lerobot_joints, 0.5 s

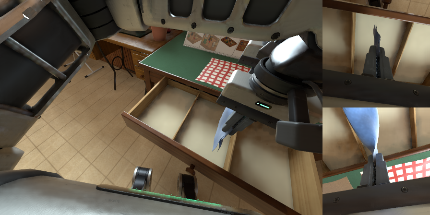R joints 102 52 -86 110 -79 100 -93, 408 -214 876, 0 0 -100, 47 88 0, 2. L joints 107 -11 -84 97 107 -91 80, 252 -132 876, 0 0 -100, 47 88 0, 3. Torso joints 236. Base. Head 8 52. Camera 114 10 1102, 61 9 -79, 14 -99 0
{"right_j1.pos": 102.0, "right_j2.pos": 52.4, "right_j3.pos": -86.4, "right_j4.pos": 109.8, "right_j5.pos": -78.7, "right_j6.pos": 99.6, "right_j7.pos": -93.2, "right_grip.pos": 2, "left_j1.pos": 106.9, "left_j2.pos": -10.8, "left_j3.pos": -84.0, "left_j4.pos": 96.6, "left_j5.pos": 107.0, "left_j6.pos": -90.9, "left_j7.pos": 80.4, "left_grip.pos": 3, "t1.pos": 235.6, "forward.pos": 0.0, "left.pos": 0.0, "turn_left.pos": 0.0, "pan.pos": 8.0, "tilt.pos": 51.9}

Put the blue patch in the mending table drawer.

{"right_j1.pos": 101.4, "right_j2.pos": 54.2, "right_j3.pos": -86.1, "right_j4.pos": 111.1, "right_j5.pos": -78.9, "right_j6.pos": 99.8, "right_j7.pos": -98.3, "right_grip.pos": 0, "left_j1.pos": 107.3, "left_j2.pos": -14.9, "left_j3.pos": -84.3, "left_j4.pos": 93.7, "left_j5.pos": 106.9, "left_j6.pos": -90.1, "left_j7.pos": 85.6, "left_grip.pos": 5, "t1.pos": 235.6, "forward.pos": -0.1, "left.pos": 0.0, "turn_left.pos": 0.0, "pan.pos": 7.8, "tilt.pos": 51.9}
